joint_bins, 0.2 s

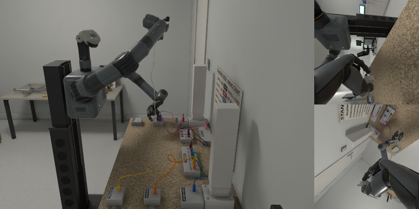R joints 113 47 -63 79 -45 48 -25, 473 197 727, 10 96 26, 13 25 -96, 3, tips 15 32 123, 24 58 125, 6 45 63, -14 43 56. L joints 46 81 -80 94 -21 73 2, 434 187 139, 25 -74 -63, 86 46 -20, 16, tips 17 -24 124, 26 -69 125, 6 -43 75, -13 -40 67. Torso joints 652. Base. Camera 497 -1399 808, -3 94 -34, 100 3 0

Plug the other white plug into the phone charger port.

128 128 128 128 128 128 128 0 128 128 128 128 128 128 128 128 128 128 128 128 131 128 127 129 124 126 134 23 128 123 128 128 131 128 128 128 128 128 128 128 128 128 128 128
